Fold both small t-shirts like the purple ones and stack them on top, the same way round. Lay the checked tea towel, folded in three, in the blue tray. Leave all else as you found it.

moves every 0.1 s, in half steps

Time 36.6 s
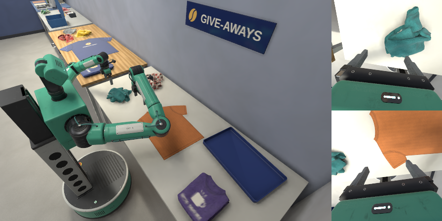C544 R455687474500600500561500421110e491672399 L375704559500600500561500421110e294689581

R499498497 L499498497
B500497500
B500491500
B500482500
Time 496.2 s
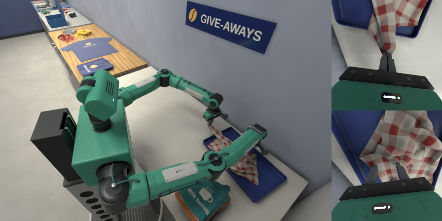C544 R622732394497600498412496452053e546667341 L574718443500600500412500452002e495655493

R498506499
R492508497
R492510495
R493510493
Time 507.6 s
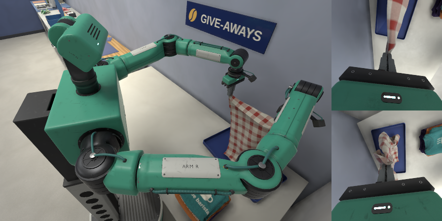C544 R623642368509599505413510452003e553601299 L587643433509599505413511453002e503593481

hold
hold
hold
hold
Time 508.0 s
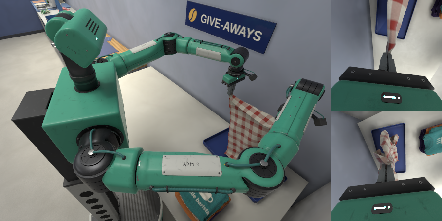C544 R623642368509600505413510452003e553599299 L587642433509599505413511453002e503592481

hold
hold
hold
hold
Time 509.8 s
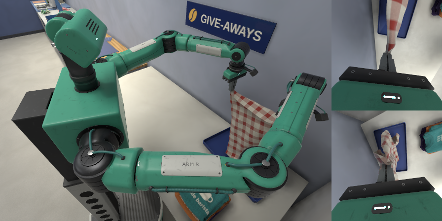C544 R623634368512599506411514455003e552596298 L588635435512599506411514456002e502589482

R489452510503506495500 L507452523503506495500
R488456511503508492500 L508454524503508492500
R486460510503510492500 L509456523504510490500
R484462514504512490500 L511458524504512490500e494480501
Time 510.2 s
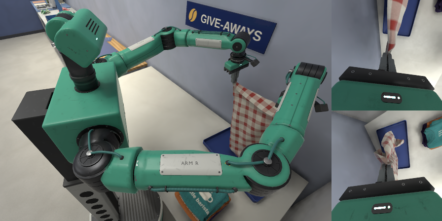C544 R621625371517598507410519461003e552592297 L590626440518598507410519462002e501585483

R483462515505512489500 L512460529505512489500
R481464519505514489500 L513460532506514487500
R481468519505514489500 L512466534505514489500
R484472518504510490500 L512472529504510490500
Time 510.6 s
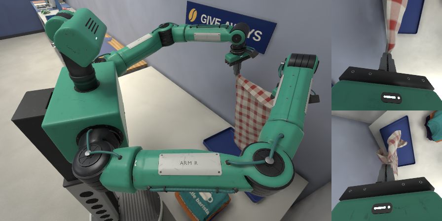C544 R617618375526596508408528471003e551588295 L594618446526596508408528472002e498581485

R486480510502508494500 L509480520503508492500
R492488505 L504490509
R496496500501502498500 L499496502
hold
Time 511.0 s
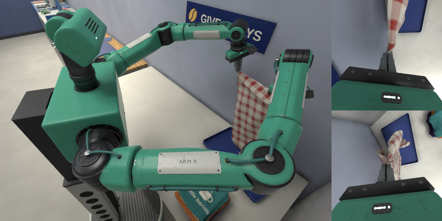C544 R616615376529595508408531475003e551587295 L595616449530595508408531475002e497581486

R497498498
hold
hold
R497498501
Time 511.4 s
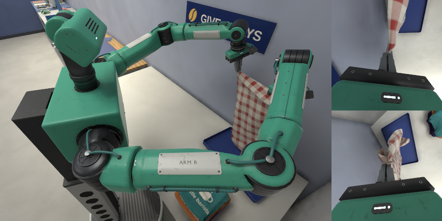C544 R616615376530595509408531475003e551587295 L595616449530595508408531475002e497581486

R497498501
hold
hold
B499502502
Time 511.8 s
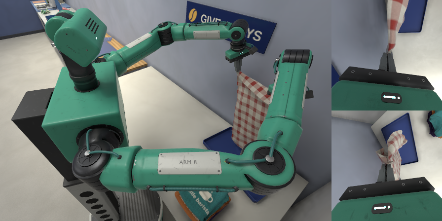C544 R616615377529595509408531475003e551587295 L595616449530595508408531475002e497581486

B495510511
R494496501498500499500 B489522525
B483534538
B478544549
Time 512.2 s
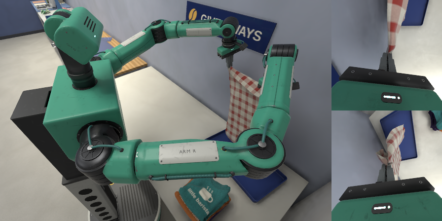C544 R609616395529595511410531469003e549587312 L584616466528595511410531469002e482581499

B474552557
B472555561
R500498493 B472555562
B473552559
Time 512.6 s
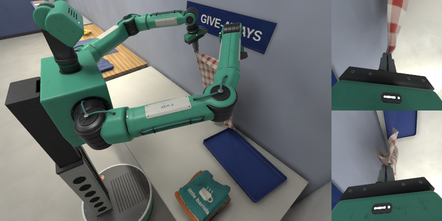C544 R580615449527595515417531453003e538587354 L542616515527595515417531453002e438581526

B476547554
B480539545
B485530534
B491518521
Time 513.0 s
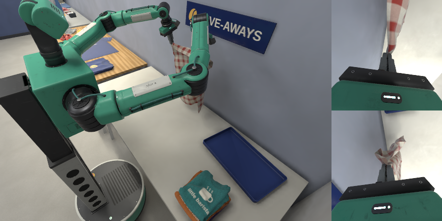C544 R553615484525595518424531442003e524587384 L507616544525595518424531443002e403581541

hold
hold
hold
hold
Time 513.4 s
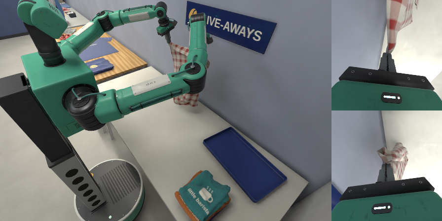C544 R553616486524595519425531442003e523587387 L506616545524595519425531442002e400581542

hold
hold
hold
hold
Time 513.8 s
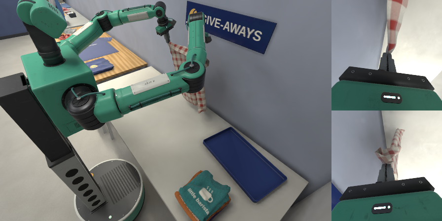C544 R551615487525595519425531441003e523587387 L504615546524595519425531442002e399581542

hold
hold
hold
hold
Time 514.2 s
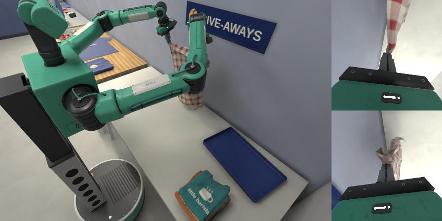C544 R552615487524595519425531441003e523587387 L505616545524595519425531442002e399581542

hold
hold
hold
hold
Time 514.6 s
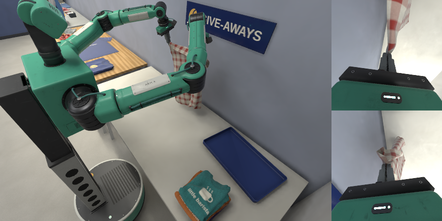C544 R552615487524595519425531441003e523587387 L504616545524595519425531442002e399581542

hold
hold
hold
hold
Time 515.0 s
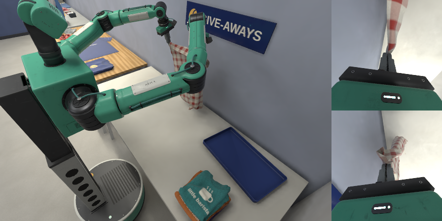C544 R551615487524595519425531441003e523587387 L504616545524595519425531442002e399581542

hold
hold
hold
hold
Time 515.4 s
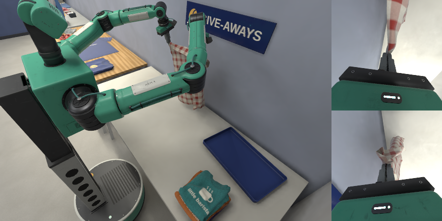C544 R552615487524595519425531441003e523587387 L504616545524595519425531442002e399581542

hold
hold
hold
hold
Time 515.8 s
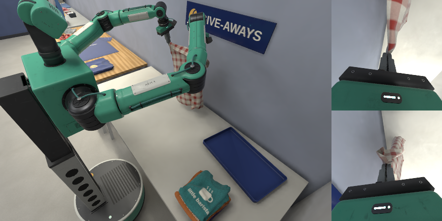C544 R552615487524595519425531441003e523587387 L504616545524595519425531442002e399581542

hold
hold
hold
hold
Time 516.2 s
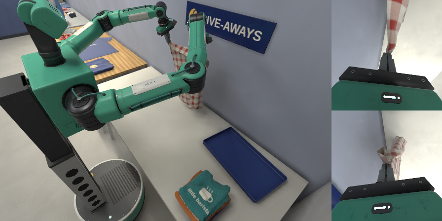C544 R552615487524595519425531441003e523587387 L504616545524595519425531442002e399581542

hold
hold
hold
hold
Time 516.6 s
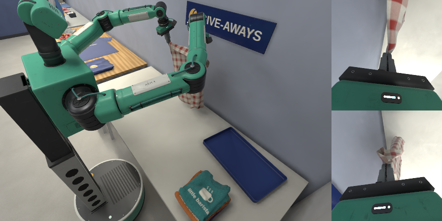C544 R552615487524595519425531441003e523587387 L504616545524595519425531442002e399581542

hold
hold
hold
hold
